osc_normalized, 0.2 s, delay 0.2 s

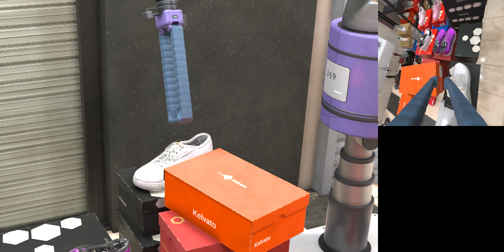R 699 12 887, 5 43 -90, 11 -90 -42, 29. Camera 1371 1567 1598, -38 -83 -40, -91 40 2

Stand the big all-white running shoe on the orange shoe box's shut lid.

[-0.075, -0.147, -0.160, -0.202, 0.012, 0.059, -0.06]
